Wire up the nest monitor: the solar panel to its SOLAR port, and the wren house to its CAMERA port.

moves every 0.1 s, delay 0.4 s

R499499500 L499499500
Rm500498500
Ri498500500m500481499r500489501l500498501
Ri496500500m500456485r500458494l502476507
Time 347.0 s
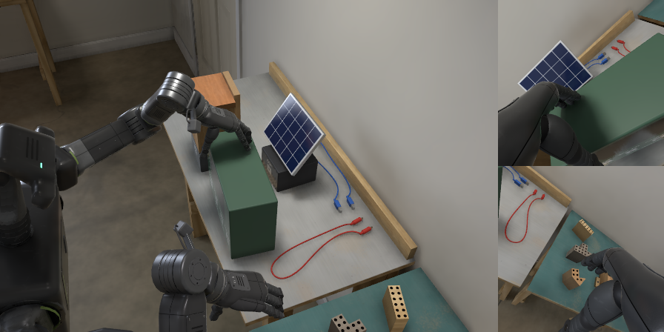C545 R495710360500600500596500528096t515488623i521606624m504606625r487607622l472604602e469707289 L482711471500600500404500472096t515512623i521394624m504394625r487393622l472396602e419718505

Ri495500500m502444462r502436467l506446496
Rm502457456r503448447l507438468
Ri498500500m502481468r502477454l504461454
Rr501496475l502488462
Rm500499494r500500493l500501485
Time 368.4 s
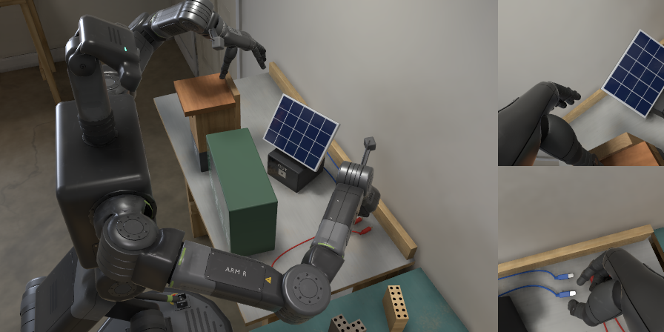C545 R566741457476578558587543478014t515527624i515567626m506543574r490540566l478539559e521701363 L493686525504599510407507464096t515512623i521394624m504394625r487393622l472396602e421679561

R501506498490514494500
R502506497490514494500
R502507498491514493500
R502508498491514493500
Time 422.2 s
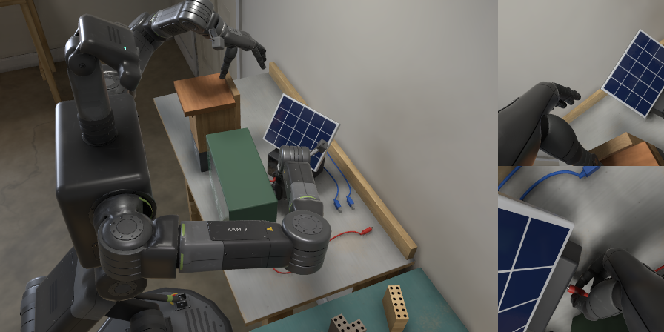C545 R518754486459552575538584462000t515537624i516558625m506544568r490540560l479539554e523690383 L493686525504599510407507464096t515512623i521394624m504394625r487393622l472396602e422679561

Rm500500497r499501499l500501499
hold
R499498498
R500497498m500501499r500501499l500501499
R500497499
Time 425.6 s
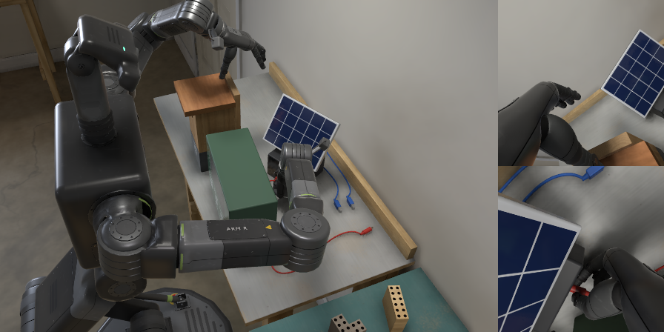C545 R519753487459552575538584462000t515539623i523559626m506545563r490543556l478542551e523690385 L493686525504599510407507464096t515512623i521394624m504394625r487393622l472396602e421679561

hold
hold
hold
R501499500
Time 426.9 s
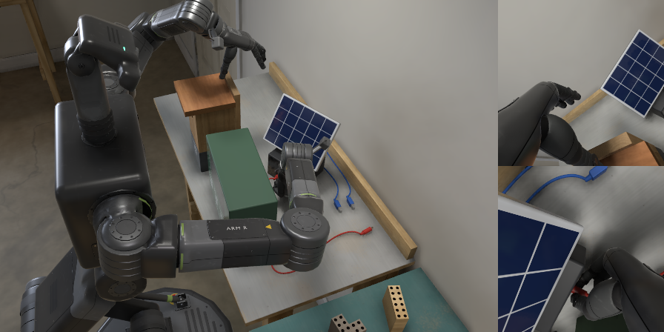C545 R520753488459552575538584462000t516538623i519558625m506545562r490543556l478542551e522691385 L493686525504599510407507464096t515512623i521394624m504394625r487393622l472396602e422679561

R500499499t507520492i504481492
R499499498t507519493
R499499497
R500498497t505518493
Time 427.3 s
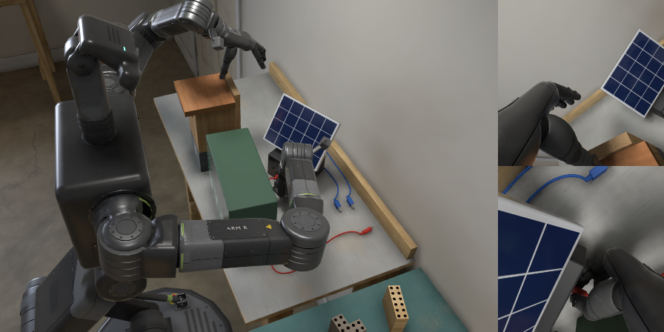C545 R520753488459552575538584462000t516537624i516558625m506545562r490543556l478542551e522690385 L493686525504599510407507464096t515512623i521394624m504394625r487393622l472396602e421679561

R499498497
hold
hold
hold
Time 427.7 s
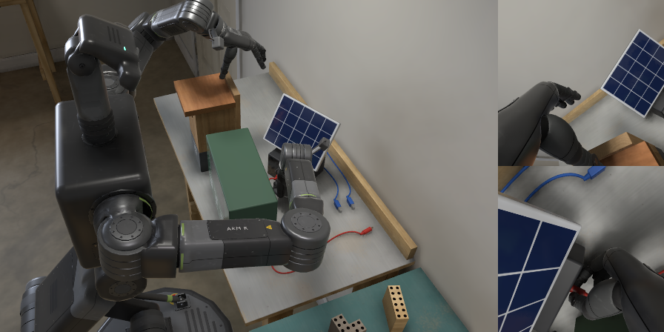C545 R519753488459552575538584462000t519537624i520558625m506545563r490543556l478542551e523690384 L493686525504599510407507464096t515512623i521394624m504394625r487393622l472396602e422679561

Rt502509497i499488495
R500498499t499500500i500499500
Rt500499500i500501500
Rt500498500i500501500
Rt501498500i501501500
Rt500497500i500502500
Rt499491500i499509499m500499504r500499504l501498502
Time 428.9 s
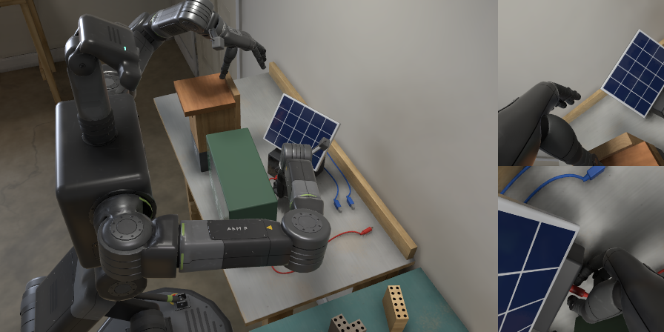C545 R520753488459552575538584462013t518528624i520568625m506544566r490542558l478541553e523690384 L493686525504599510407507464096t515512623i521394624m504394625r487393622l472396602e422679561

R506490484r500500502
R511487478m500500501r500500502
R516486475r500500502l500500501
R520488476l500500501
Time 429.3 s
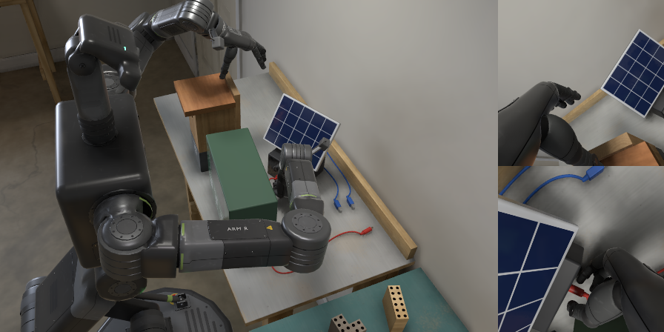C545 R520752486459552575538584462017t516525624i516569625m506543573r490541562l478540557e523690383 L493686525504599510407507464096t515512623i521394624m504394625r487393622l472396602e422679561

R523491478r500499502l501499502
R524494480499500499500
R523494482497501497500
R523494482495501496500
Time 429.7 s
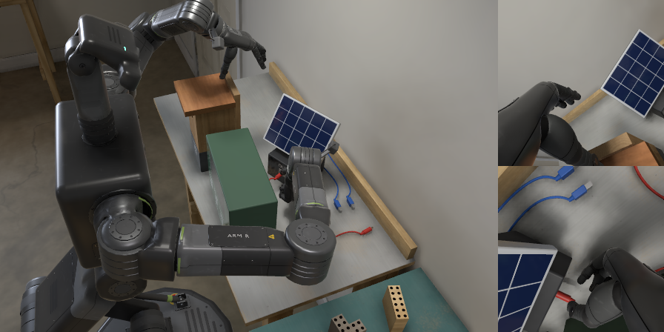C545 R527747476459552575538584463017t515524624i516570625m506543574r490541565l478540559e524687373 L493686525504599510407507464096t515512623i521394624m504394625r487393622l472396602e422679561

R521494482492501494500
R519495483490502492500
R518496484488503490500
R518496485487503490500
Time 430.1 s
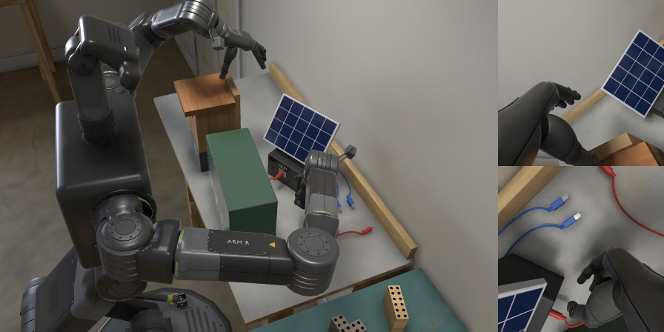C545 R536745469462556573541582459017t515524624i516570625m506543574r490540566l479539560e524685369 L493686525504599510407507464096t515512623i521394624m504394625r487393622l472396602e421679561

R518496484487503490500
R518496484488502490500
R518497483488502490500
R518496485487503490500
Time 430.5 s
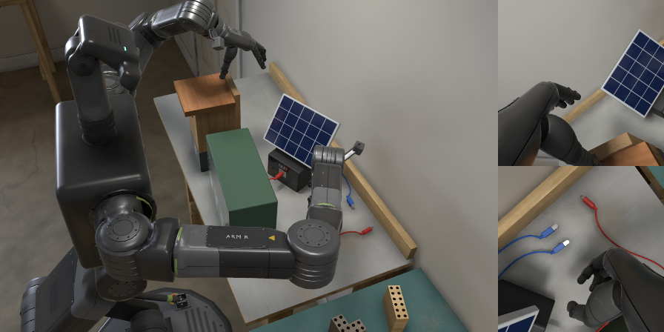C545 R545744462472572564548568445017t515524624i516570625m506543574r490540566l479539560e524678371 L493686525504599510407507464096t515512623i521394624m504394625r487393622l472396602e421679561

R518496485487503490500e499486514
R518496485488503490500
R518497484488502490500
R517496485488502490500
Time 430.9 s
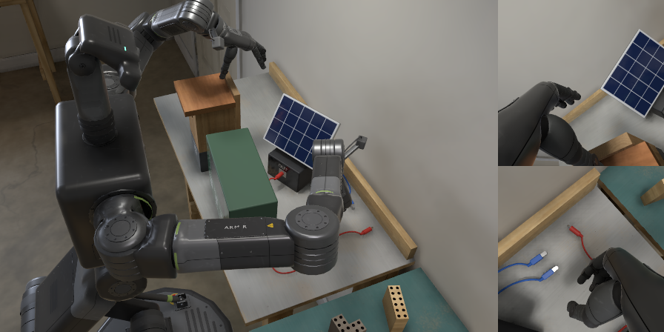C545 R553744455485585551555550433017t515524624i516570625m506543574r490540566l479539560e524673374 L493686525504599510407507464096t515512623i521394624m504394625r487393622l472396602e421679561

R514497487489502492500
R509498490492502494500
R505499494495501497500
hold
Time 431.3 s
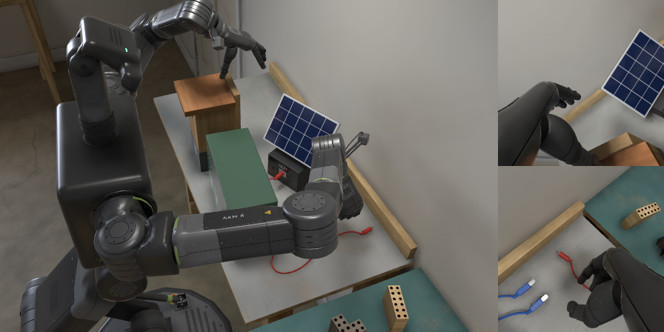C545 R561743449499594535558529424017t515524624i516570625m506543574r490540566l479539560e524669379 L493686525504599510407507464096t515512623i521394624m504394625r487393622l472396602e422680561

R500499499500500499500
hold
hold
hold
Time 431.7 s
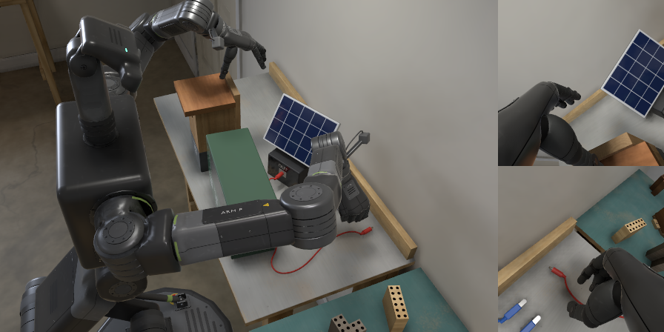C545 R565743446505596527558520421017t515524624i516570625m506543574r490540566l479539560e523668382 L493686525504599510407507464096t515512623i521394624m504394625r487393622l472396602e422680561

Rt499496501i499505501
Rt499485502i499517502
Rt499474501i499528500
Rt500470498i500529497
Rt501477497i501520497
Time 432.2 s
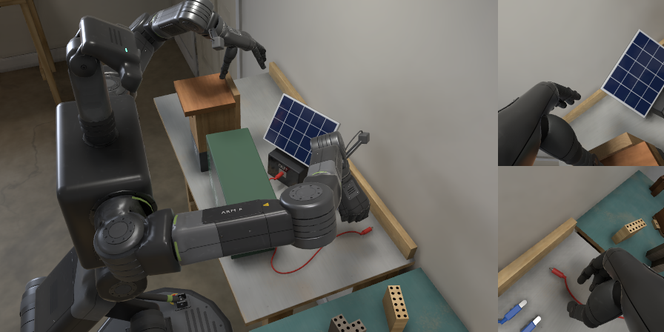C545 R564743446505596527558520421018t515524624i515571625m506543574r490540566l479539560e523668382 L493686525504599510407507464096t515512623i521394624m504394625r487393622l472396602e422680561

hold
hold
hold
Rt500499500
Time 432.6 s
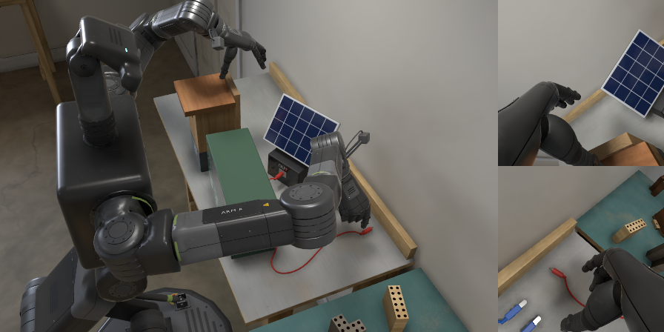C545 R564743446505596528558520421065t515493624i515602624m506543574r490540566l479539560e523668382 L493686525504599510407507464096t515512623i521394624m504394625r487393622l472396602e422680561

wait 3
R502501498499501500500t500506502i500491502
R504505498498501499500t500509502i500488502
R506510499497501498500t500513501i500485499
R507513499496502497500t500511500i500488493
R509514499496502496500t500509497i500488487
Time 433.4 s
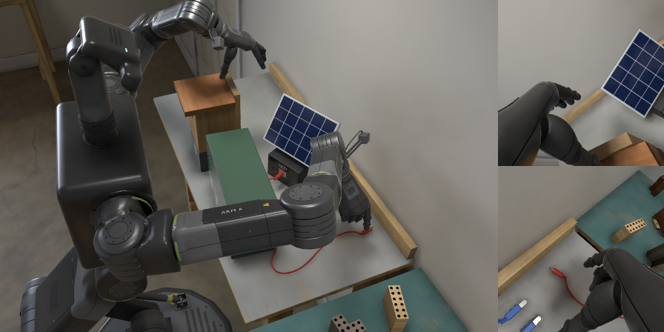C545 R564743446505596527558520421072t515488623i515605624m506543574r490540566l479539560e523668382 L493686525504599510407507464096t515512623i521394624m504394625r487393622l472396602e422680561

R510513499496502496500t500508492i501488484
R510514499496502497500t500512484i501489489
R510514499496502497500t500510485i501490495
R510513499496502496500t501510489i501491499
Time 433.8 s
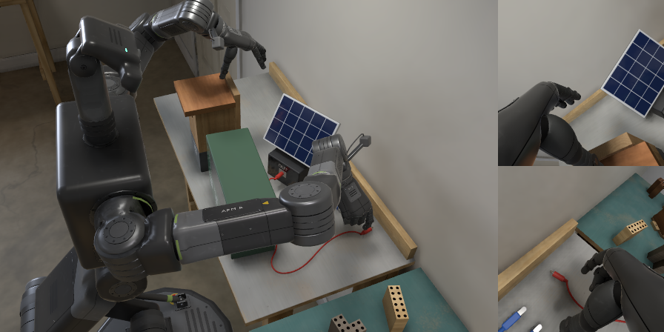C545 R568747446509597522556514419048t515502625i515586621m506543574r490540566l479539560e523671387 L493686525504599510407507464096t515512623i521394624m504394625r487393622l472396602e422680561

R509512499496502496500t501511496i500495500
R509512500496502496500t501510498i500495500
R509512500496502497500t500506500i500499500
R507509500497502498500t500499499i501497499m500500499r500501498l500501498
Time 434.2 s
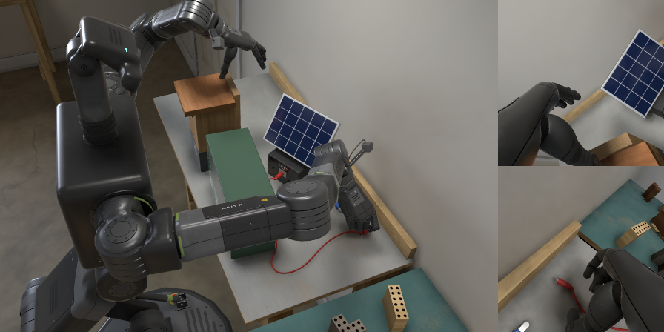C545 R572754446513598516555506417028t516515609i517572608m506543574r490540566l479539560e522677393 L493686525504599510407507464096t515512623i521394624m504394625r487393622l472396602e422680561

R504505499498501498500t500496500i500498500m500501500r500501500l500500499
R502502499t500501500
Rt501503500m500500501r500500501l500500501
Rt501505500
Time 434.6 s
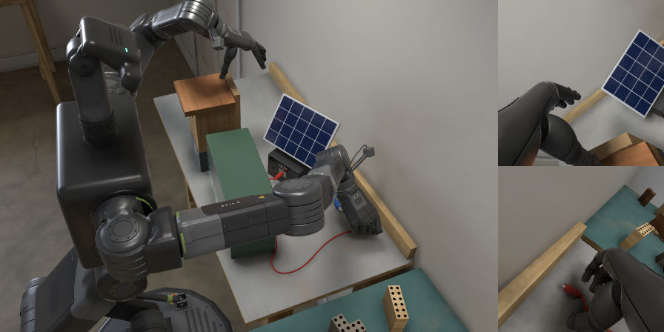C545 R576759446518598510552499415015t517525607i517567608m506543574r490540566l479539560e520682399 L493686525504599510407507464096t515512623i521394624m504394625r487393622l472396602e422680561

Rt500500499i500499499
Rt500502499i501496499m500500498r500500498l500500499
R500501498t500499500i500499500m499500500r500499500l500499500
R501505498t500503499i500498499m500500499r500500499l500500499
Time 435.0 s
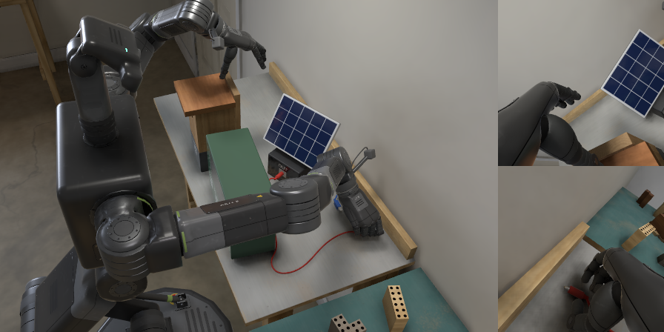C545 R578760446519598509552497415014t517525607i517565608m507544574r490541566l479539559e520683400 L493686525504599510407507464096t515512623i521394624m504394625r487393622l472396602e422680561

R501509497t500502501i499502501m500500501r500500501l500500501
R500509499i500502500e498513502
R499508499
R499507498500501500500
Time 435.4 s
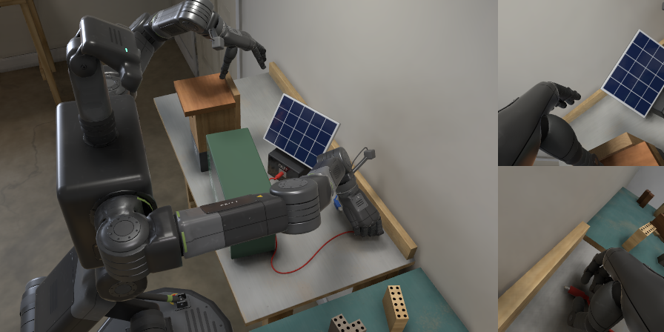C545 R578761446520598509552497415012t517527606i518563607m506543574r490540566l479539559e520684400 L493686525504599510407507464096t515512623i521394624m504394625r487393622l472396602e422680561

R499506498
R500503499
hold
R499501499
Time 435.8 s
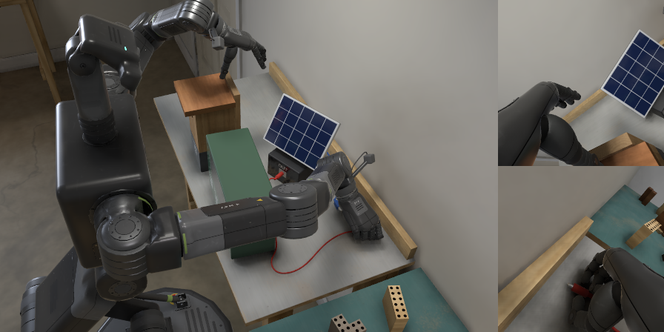C545 R578765445519598508552497414011t517529607i518565607m506543574r490540566l479539560e519688400 L493686525504599510407507464096t515512623i521394624m504394625r487393622l472396602e422679561

Rt501502500i500498500
Rt500504500i500495500
hold
Ri500495500
Rt500502500i500495500
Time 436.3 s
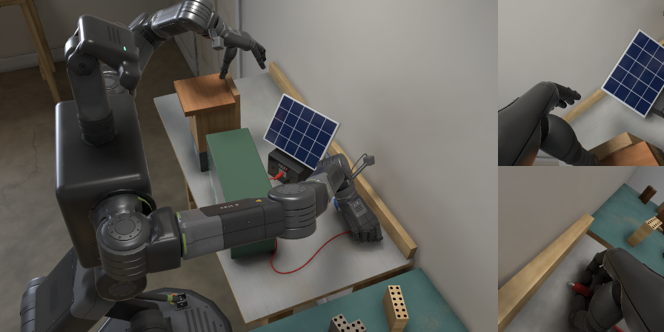C545 R578766446519598508551497414010t517530606i518565607m506543574r490540566l479539560e519688401 L493686525504599510407507464096t515512623i521394624m504394625r487393622l472396602e422679561

Ri500495500
Rt500502501i500495500
Rt500499500i500499499l500500499
Rt501502499i501498498m500500498r500500498l500500498
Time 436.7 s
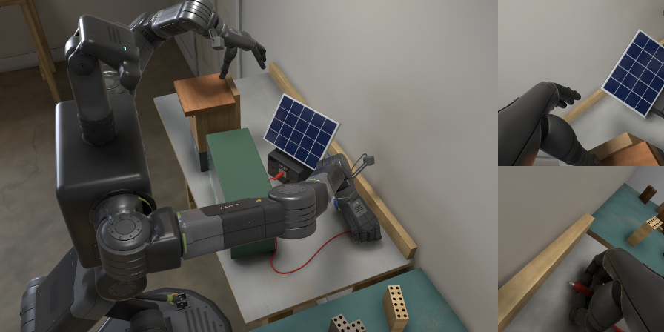C545 R578766446519598508551497414004t517533606i518559608m506543574r490540566l479539560e519688401 L493686525504599510407507464096t515512623i521394624m504394625r487393622l472396602e422679561

Rt501503498i501497497m500500497r500500497l501500497
Rt501505498i501496498m500500497
Rt500504499m500500497r500500497l501501497
R500500499m500500497r500500497
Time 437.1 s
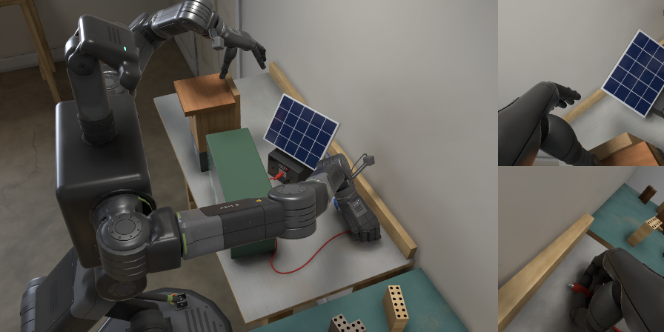C545 R578766445519598508551497414003t518533606i518557608m506543574r490540566l479539559e519688401 L493686525504599510407507464096t515512623i521394624m504394625r487393622l472396602e422679561

Rm500500497l500500498
Rm500500497r500500497l500500498
hold
R500499498m500500497r500500497l500501498
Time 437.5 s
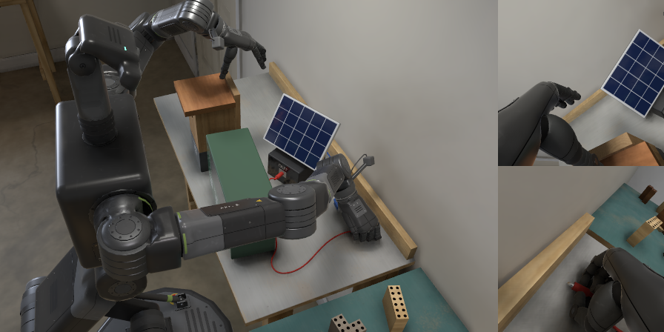C545 R578766446519598508551497414001t518535605i519557607m506543569r490540561l479540555e519688401 L493686525504599510407507464096t515512623i521394624m504394625r487393622l472396602e422679561

R500497498
R500494498m500500497r500501498l500501498
R499491499t500502499m500501498
R499489499t500501499i500498499m500501499r499502499
R499488499t500501500m500501502r499501501l500500501
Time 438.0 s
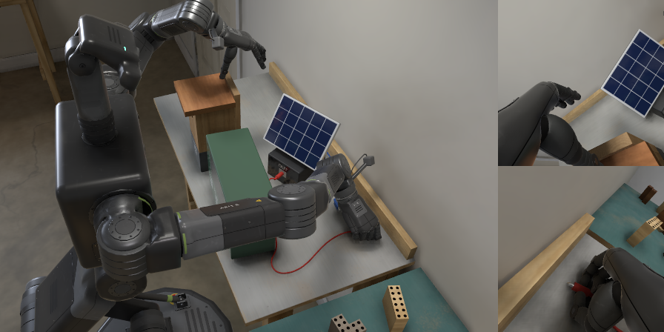C545 R578766445519598508551497414001t518535606i519557607m507544566r490540558l479540553e519688401 L493686525504599510407507464096t515512623i521394624m504394625r487393622l472396602e422679561

R499487498m500500503r499500502l500500502
R498486498
R496483498
R494480498
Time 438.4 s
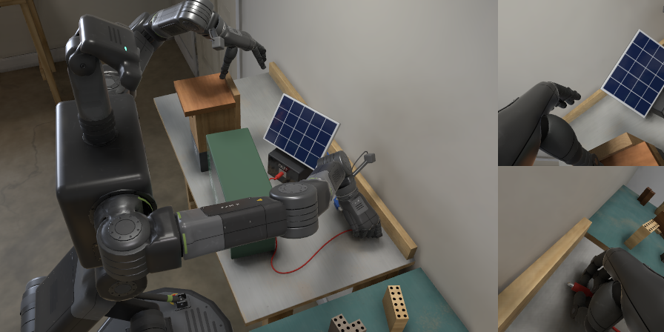C545 R578762445520598508551497414002t518534606i519558608m507544564r490542557l479541552e519686400 L493686525504599510407507464096t515512623i521394624m504394625r487393622l472396602e422679561

R491477498m500500501r500500501l501499501
R489476498
R488477498
R490481497
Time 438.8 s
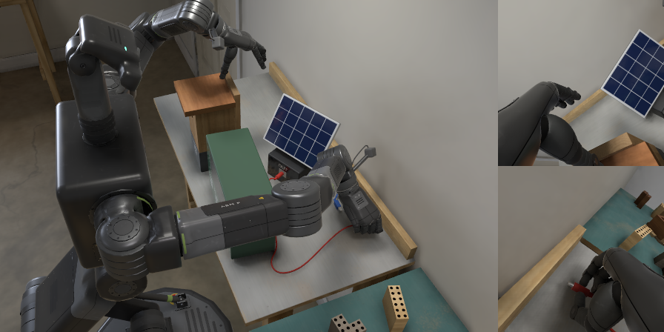C545 R577756445520598508551497414002t518534606i518558608m507544566r489541559l478541554e521681397 L493686525504599510407507464096t515512623i521394624m504394625r487393622l472396602e422679561

R493487498
hold
R498498499
hold
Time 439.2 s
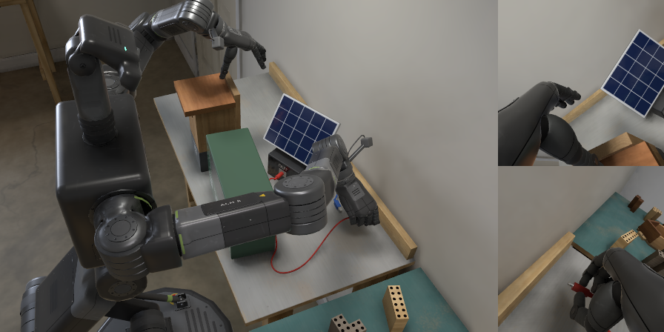C545 R572747444520598508551497414002t518534606i518558608m507544567r490541560l479540554e522674394 L493686525504599510407507464096t515512623i521394624m504394625r487393622l472396602e422679561

hold
hold
hold
hold
R496495499502501500500 L498499498500502500500
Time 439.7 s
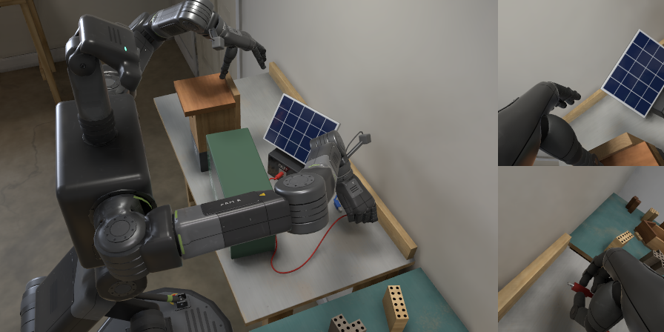C545 R571746444519598508551497414002t518534606i518558608m507544567r490541560l479540554e522673393 L493686525504599510407507464096t515512623i521394624m504394625r487393622l472396602e422679561

R491490499504502500500t500503498i500497500 L497498497500503501500
R485483498506503501500 L495498496500505502500
R480479498508504502500 L495497496499507502500
R478477498509505502500 L494497496499508502500
R478477498509505502500i501496498 L494497496499508502500
R479478498509505502500t500503499m500500499r500501499l500501499 L494497496500508502500
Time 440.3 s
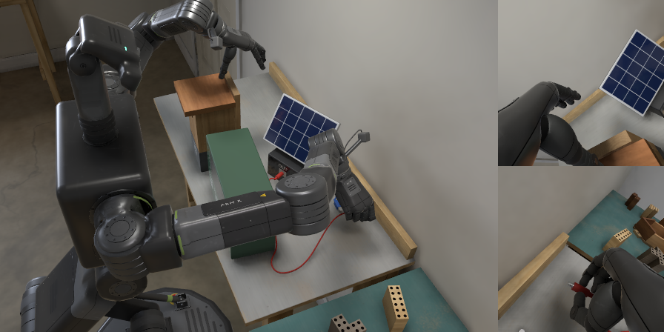C545 R568742445519597512549501413002t518534606i518557608m507544567r490541560l479540554e522671390 L492686524502599510405505468096t515512623i521394624m504394625r487393622l472396602e421679561

R480478497508505501500 L495497495500508502500
R479477498508504501500r500501498 L495497495499508502500
R478476500508504502500t500502499i500497498r500500499 L494497495499508502500
R479477503508504502500t501503499 L493497496499508502500
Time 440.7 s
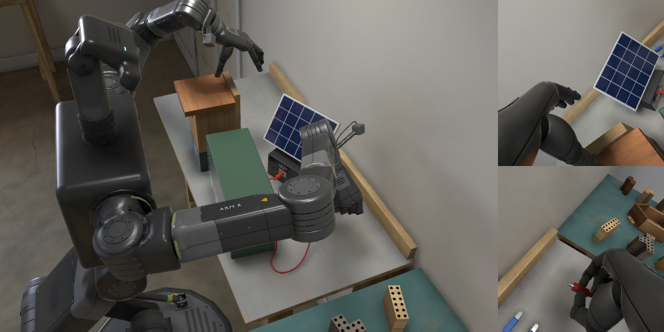C545 R559733445518595524543514411001t517534606i519557609m507544567r490541560l479540554e523665382 L490685523501600508402502479096t515512623i521394624m504394625r487393622l472396602e418679561

R480478505507504502500 L493497496499508502500
R480478507507504501500t501502499 L494497497499507502500
R481479507507504501500m500500501r500500501 L495497497500507502500
R482478507507503502500 L495497496500508502500
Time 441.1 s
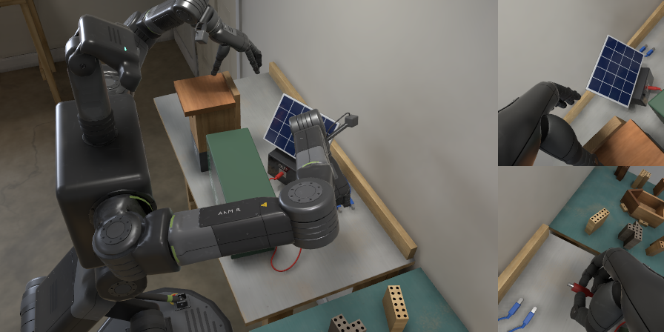C545 R551724445519592533537525410001t517534606i518557608m507544566r490542559l479541553e522660377 L488685522499600507400499491096t515512623i521394624m504394625r487393622l472396602e416679561

R482478505506503502500l500499501 L495497495499508502500
R481478506506504501500 L494498495499508502500
R480479508506504501500 L494498495499508502500
R479480510506503501500 L493497496499508502500
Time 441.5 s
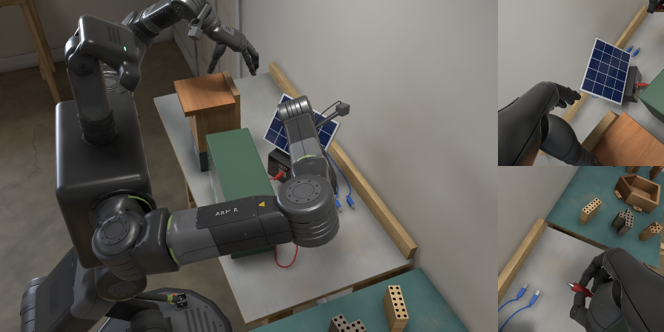C545 R543715449519589542531534412002t518534606i518557608m507544567r490542559l479541553e522657375 L485684521496600507400496502096t515512623i521394624m504394625r487393622l472396602e415679561

R478482511506502501500 L494497496500507502500
R477484512506502501500 L494497496500507502500
R478485512505503501500 L494497495499508502500
R483489509504502501500 L496498496499506501500
